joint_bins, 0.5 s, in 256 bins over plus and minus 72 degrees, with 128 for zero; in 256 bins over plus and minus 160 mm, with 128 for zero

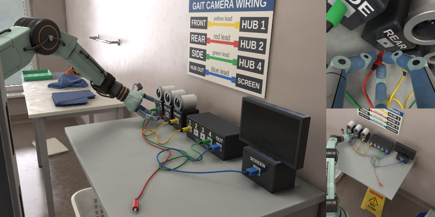R joints -32 53 71 96 -47 -3, 704 254 44, 77 -33 -54, -11 -91 40, 12, tips 0 -15 146, 10 6 145, -13 8 147. Torso joints 287. Base. Camera 166 -791 427, 45 84 -29, 88 -47 0

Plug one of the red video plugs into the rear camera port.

134 118 151 80 148 155 0 128 129 128 128 128 128 128 127 128 128 128 128 128
